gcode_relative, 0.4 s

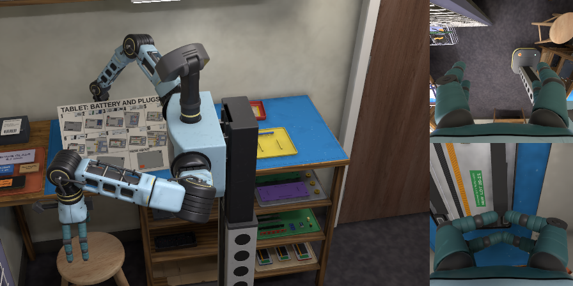R 365 -564 890, 2 5 -100, -2 100 5, 8, tips 19 -12 108, 19 12 110, -19 6 107, -19 -5 107. L 388 409 1238, 0 0 -100, 0 -100 0, 112, tips 19 66 131, 19 -66 131, -19 -66 131, -19 66 131. Base. Camera 207 1409 2227, -13 -80 -59, -99 16 1

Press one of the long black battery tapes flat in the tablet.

T1 G91 G1 X4.1 Y0.7 Z-5.9 A0.0 B0.0 C0.0 S0.0
